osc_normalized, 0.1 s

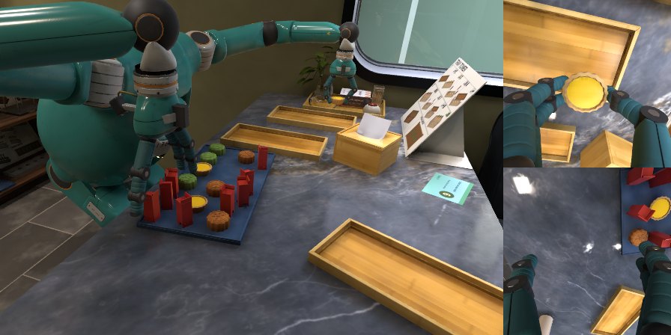R 382 -419 187, 0 0 -100, 0 100 0, 126, tips 0 -75 146, 12 74 147, -12 74 147. L 556 490 107, 0 -1 -100, 99 14 0, 40, tips 0 28 145, 12 -30 147, -12 -29 146. Base. Camera 667 -840 472, -28 84 -46, 94 33 4

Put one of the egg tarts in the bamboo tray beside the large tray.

[0.000, 0.000, 0.000, 0.000, 0.000, 0.000, -1.00, 0.000, 0.000, 0.000, 0.000, 0.000, 0.000, 0.000, 0.000, 0.000, 0.010, 0.027, -0.106, 0.005, 0.003, 0.010, 0.59, 0.000, 0.000, 0.000, 0.000, 0.000, 0.000, 0.000, 0.000, 0.000, 0.000, 0.000, 0.000]
